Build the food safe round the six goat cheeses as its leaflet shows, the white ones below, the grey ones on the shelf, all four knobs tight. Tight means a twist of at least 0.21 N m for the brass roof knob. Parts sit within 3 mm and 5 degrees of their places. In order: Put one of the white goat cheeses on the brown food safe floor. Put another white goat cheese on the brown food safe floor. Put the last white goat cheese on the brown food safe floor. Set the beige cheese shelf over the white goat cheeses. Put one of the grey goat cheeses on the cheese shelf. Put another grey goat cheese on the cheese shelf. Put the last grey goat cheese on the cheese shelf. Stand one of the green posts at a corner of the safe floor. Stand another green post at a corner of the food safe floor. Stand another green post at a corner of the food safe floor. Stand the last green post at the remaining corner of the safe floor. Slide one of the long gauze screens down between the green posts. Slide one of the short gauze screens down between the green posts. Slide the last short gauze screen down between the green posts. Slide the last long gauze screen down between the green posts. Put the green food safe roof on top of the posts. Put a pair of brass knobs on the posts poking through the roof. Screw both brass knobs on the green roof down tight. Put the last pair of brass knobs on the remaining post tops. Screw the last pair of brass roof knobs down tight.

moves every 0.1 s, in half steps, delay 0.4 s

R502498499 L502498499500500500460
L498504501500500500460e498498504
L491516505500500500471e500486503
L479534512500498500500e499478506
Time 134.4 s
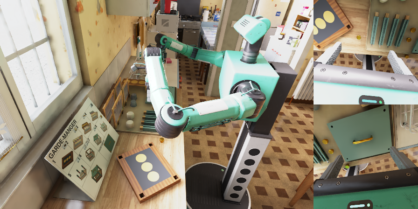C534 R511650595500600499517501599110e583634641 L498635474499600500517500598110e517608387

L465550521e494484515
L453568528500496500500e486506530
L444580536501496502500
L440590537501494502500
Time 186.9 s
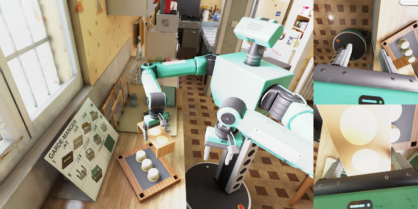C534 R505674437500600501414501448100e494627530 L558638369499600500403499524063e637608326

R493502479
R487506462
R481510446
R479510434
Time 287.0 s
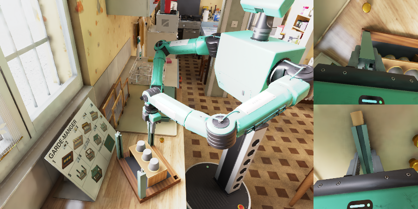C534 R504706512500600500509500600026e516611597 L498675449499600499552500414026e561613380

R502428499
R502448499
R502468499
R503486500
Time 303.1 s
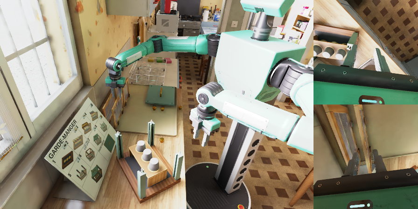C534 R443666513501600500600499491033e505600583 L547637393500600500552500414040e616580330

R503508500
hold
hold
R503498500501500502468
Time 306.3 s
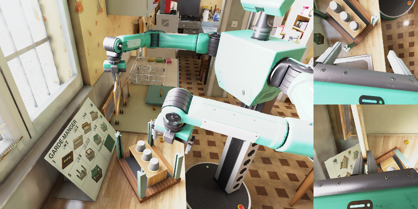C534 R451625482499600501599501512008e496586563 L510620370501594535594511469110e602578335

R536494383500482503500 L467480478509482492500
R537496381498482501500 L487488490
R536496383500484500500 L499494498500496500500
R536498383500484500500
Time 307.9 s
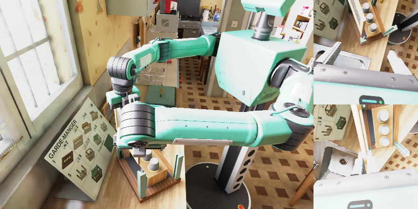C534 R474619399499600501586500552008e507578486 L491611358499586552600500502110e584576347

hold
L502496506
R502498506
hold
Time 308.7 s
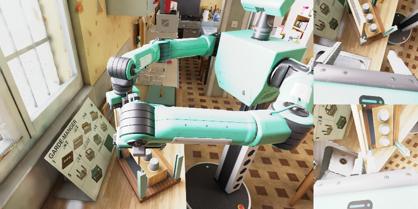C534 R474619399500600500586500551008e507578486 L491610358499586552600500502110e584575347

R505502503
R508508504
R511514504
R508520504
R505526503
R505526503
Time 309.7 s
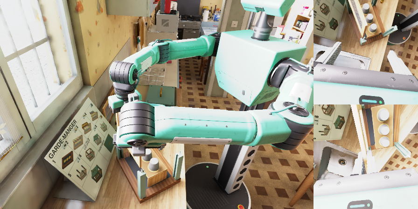C534 R475624399500600500586500551008e507581487 L491610358499586552600500502110e584575347

R503506503
R503502503
hold
hold
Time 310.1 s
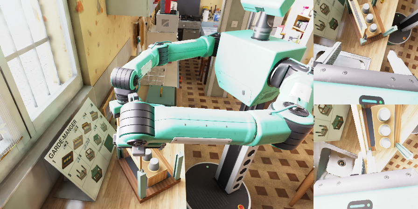C534 R476629399500600500586500551008e506583488 L491610358499586552600500502110e584575347

hold
hold
R504508505
R504520505
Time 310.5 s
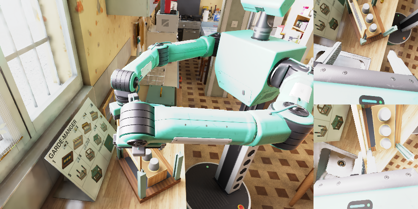C534 R476631399500600500586500551008e506584488 L491610358499586552600500502110e584575347

R501538504
R501552504
R504564505
R504566505
R501568504
R501566504
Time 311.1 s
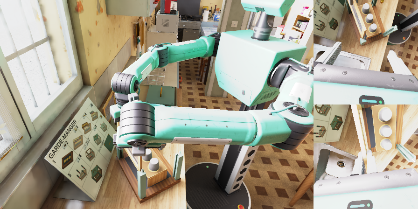C534 R475637399500600500586500551008e506588488 L491610358499586552600500502110e584575347

R504564505
R504560505500498500500
R502552506
R504544505
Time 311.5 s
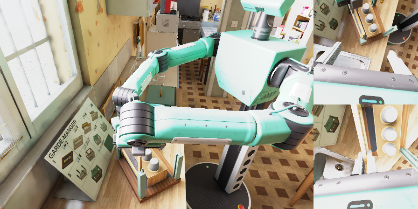C534 R475649399500600500586500551008e507594488 L491610358499586552600500502110e584575347

R504532505
R503522503
R503514503
R504508505
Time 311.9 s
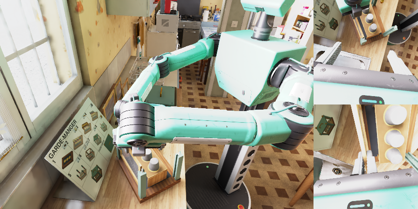C534 R476664399500600500585500552008e508602487 L491610358499586552600500502110e584575347

hold
hold
hold
R501502504500500497517
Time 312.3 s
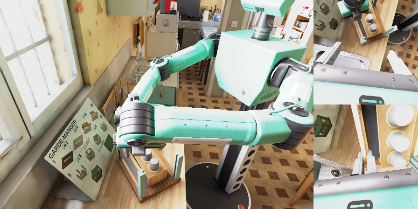C534 R476669399500600500585500552008e509603486 L491610358499586552600500502110e584575347

hold
hold
hold
R504492505
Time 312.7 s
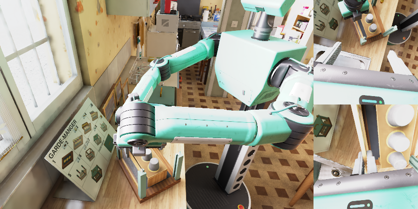C534 R476669399499600500585501552008e509603486 L491610358499586552600500502110e584575347

R504484505
R501472507
R500458513498502501500
R500450531498504501508
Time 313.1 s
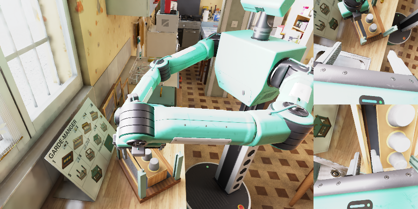C534 R476669399500600501585499552025e510604486 L491610358499586552600500502110e584575347

R500450557500506500500
R497458585500508500500
R496470609500512500500
R496482627500514500500
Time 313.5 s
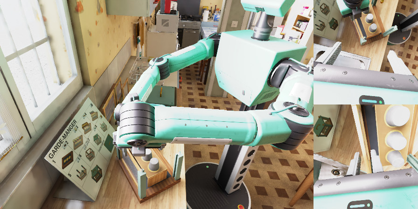C534 R476664399500600500586500552025e508601488 L491610358499586552600500502110e584575347

R498488636500516497500
R498490636500516497500
R498492636502516499500
R498492636502514499500
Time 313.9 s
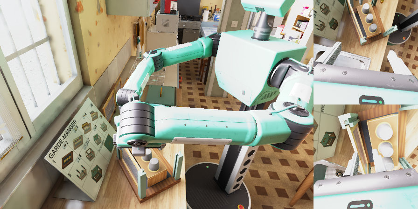C534 R475656415499600500589501546033e499598507 L491610358499586552600500502110e584575347

R496492637502514499500
R496490637502516499500
R495490636500516497500
R495490636499516498500
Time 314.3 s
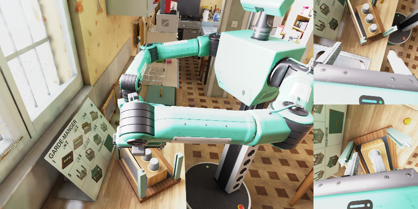C534 R474654447499600500594501535033e494598542 L491610359499586552600500502110e584575347

R497492635500514500500
R498492636502514499500
R498490633502516499500
R497488635502516499500
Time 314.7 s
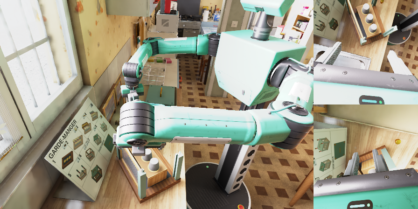C534 R473652471500600500597500526033e496597563 L491610359499586552600500502110e584575347

R498490633502514499500
R498490633502514499500
R498490633500516500500
R497488635500516500500
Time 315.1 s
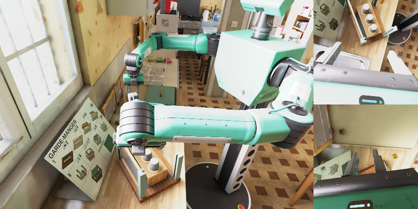C534 R472650503500600499599500513033e510594593 L491610359499586552600500502110e584575347

R497490632501514502500
R499490625503514500500
R501490608502512499500
R499492584500510500500
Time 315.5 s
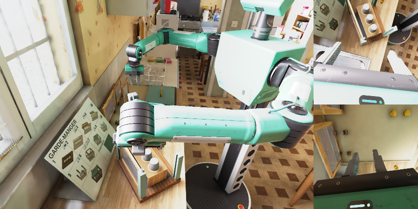C534 R471649528500600499600500504033e521591608 L491610359499586552600500502110e583576347

R500494557500508500500
R503496532
hold
R503498500
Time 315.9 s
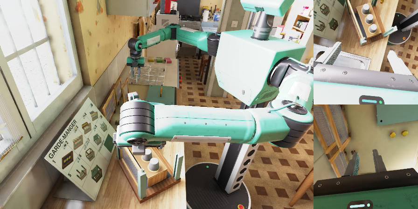C534 R470647554500600500600500494033e536587621 L491610359499586551600500502110e583576348

hold
hold
hold
hold
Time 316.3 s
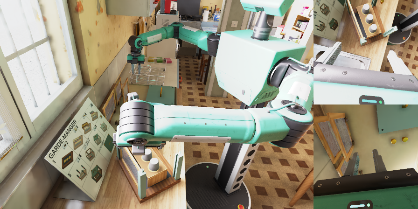C534 R469647563500600499600500490033e541586624 L491610359499586551600500502110e583576348

R502496496
hold
hold
R503498497
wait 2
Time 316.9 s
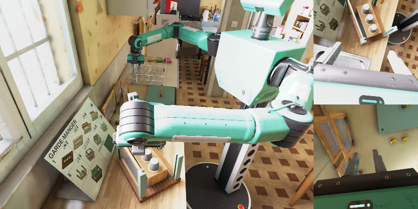C534 R469647562500600500600500490033e541586624 L491610359499586551600500502110e583576348

R496502501
R485506504
R468514511
R452522514
R440528518501500502500
R437532518
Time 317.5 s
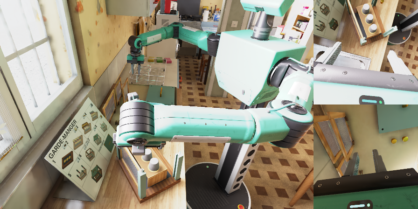C534 R468647562500600500600500490033e539586623 L491610359499586551600500502110e583576348

R444534517e460508471
R455538514e467512473
R471542508e474514478
R490550503501498502500
